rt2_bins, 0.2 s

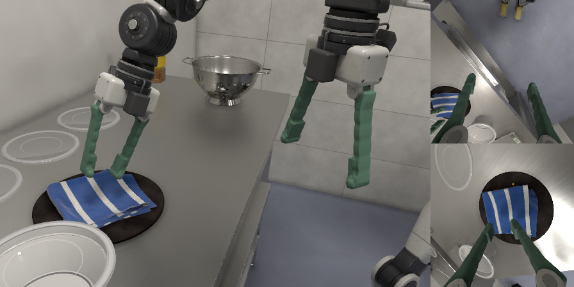R 845 -275 83, 38 8 -92, -90 -19 -38, 40. L 585 -28 184, 0 0 -100, 0 100 0, 124. Camera 949 301 421, -44 -78 -45, -88 47 7

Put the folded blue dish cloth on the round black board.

0 99 127 138 123 156 128 172 128 128 128 128 128 128 0
